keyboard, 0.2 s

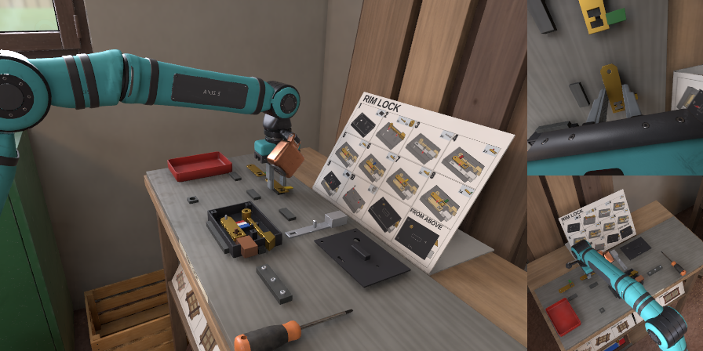R 36 432 921, 0 100 0, 90 0 43, 26. Camera 478, 0 41 91, 100 0 0

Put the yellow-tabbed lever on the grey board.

> d1 f2 x6
